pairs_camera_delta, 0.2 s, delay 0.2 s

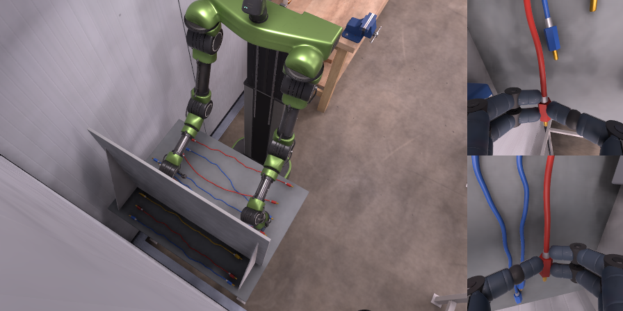R -346 119 1935, -28 46 84, -44 72 -54, 6, tips 0 -10 127, 12 13 130, -12 12 131. L 140 391 1790, 6 69 72, 69 -55 47, 5, tips 0 10 126, 12 -12 130, -12 -11 131. Base. Camera 2692, -3 -42 -91

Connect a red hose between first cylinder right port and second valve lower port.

R: position x=+41 y=-6 z=-60 rotation rx=-6.1 ry=-9.2 rz=-15.6 grip=-6 thumb thumb_x=+0 thumb_y=+9 thumb_z=-5 index index_x=+0 index_y=-9 index_z=-5 middle middle_x=+0 middle_y=-10 middle_z=-5 | L: position x=-20 y=-48 z=-50 rotation rx=-3.6 ry=+1.7 rz=+14.4 grip=-5 thumb thumb_x=+0 thumb_y=-18 thumb_z=-13 index index_x=+0 index_y=+18 index_z=-10 middle middle_x=+0 middle_y=+17 middle_z=-12 | base forward=+0 left=+0 turn_left=+0.0
